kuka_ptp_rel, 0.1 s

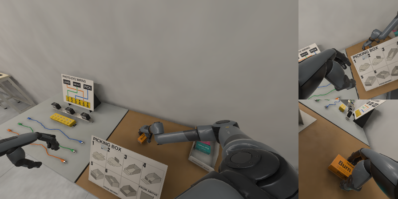R joints 30 54 -74 94 17 -28 54, 533 -175 20, 0 0 -100, 89 45 0, 54, tips 17 11 124, 27 81 125, 6 81 125, -16 82 121. L joints 116 117 -132 121 -52 45 147, 422 251 369, -16 -20 -97, -78 63 0, 43, tips 17 -17 123, 26 -76 125, 6 -76 124, -15 -77 121. Torso joints 845. Base. Camera 128 -35 760, 70 -31 -64, -41 -91 0

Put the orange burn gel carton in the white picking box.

R: GRIP(45.9)
R: SET_thumb({thumb_x 0.0, thumb_y 1.7, thumb_z 0.0})
R: SET_index({index_x -0.2, index_y -1.8, index_z 0.0})
R: SET_middle({middle_x 0.0, middle_y -1.7, middle_z 0.0})
R: SET_ring({ring_x 0.2, ring_y -1.8, ring_z 0.0})
L: GRIP(42.9)
